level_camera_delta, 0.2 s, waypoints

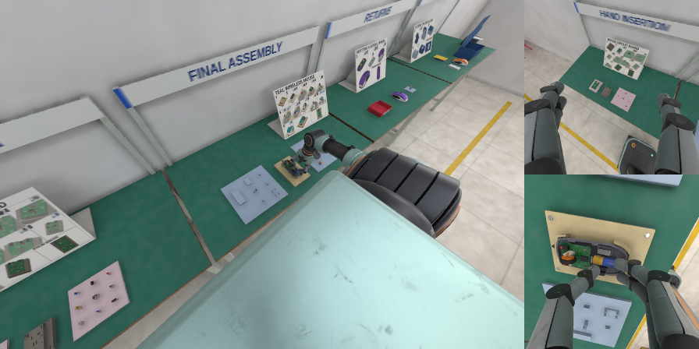R 190 757 546, -14 99 4, 75 13 -65, 22, tips 0 -26 149, 12 11 146, -12 15 148. L -450 113 -134, -70 68 22, 41 14 90, 126, tips 0 75 145, 12 -74 147, -12 -74 147. Base. Head -42 56. Camera 813, 0 83 56, 100 0 0

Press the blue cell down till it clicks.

R490480490501482498531t500486496i500523500m500521499 L500500500500500500500 B500500500
